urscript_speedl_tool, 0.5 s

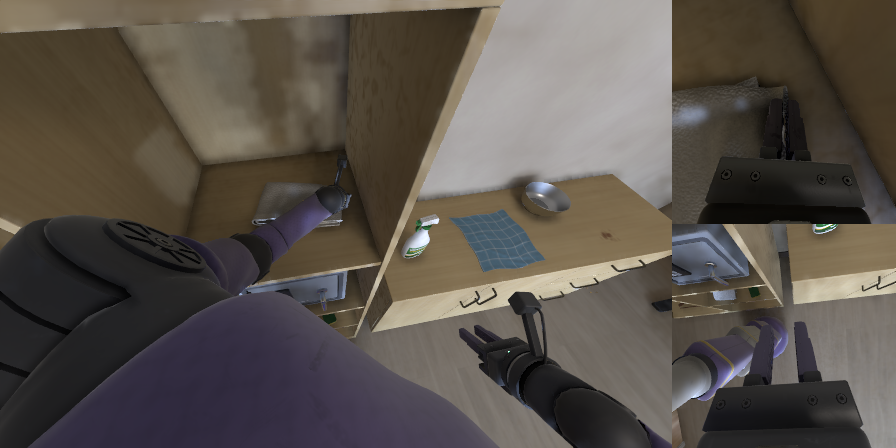R 249 448 69, -11 79 61, 98 0 18, 20. L 16 508 460, 20 68 71, 93 10 -36, 4. Head 35 55. Camera 1748, 0 82 57, 100 0 0

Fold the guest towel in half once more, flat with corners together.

speedl(in_tool([0.001, 0.000, 0.000, 0.00, 0.00, 0.00]), a=5) # right
rq_move(182) # right
speedl(in_tool([0.004, -0.003, -0.003, 0.00, 0.01, 0.00]), a=5) # left
rq_move(255) # left
set_head([0.00, 0.00])
